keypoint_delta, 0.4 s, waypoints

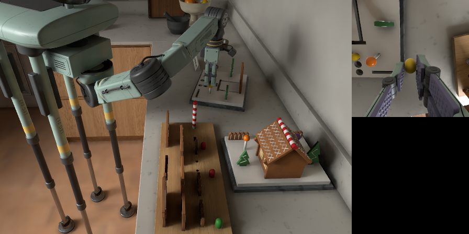R 139 541 1000, 0 100 0, -24 0 -97, 18. Base. Camera 682, 0 59 81, 100 0 0

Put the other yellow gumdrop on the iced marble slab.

R509505644501499495499499505 B500500500
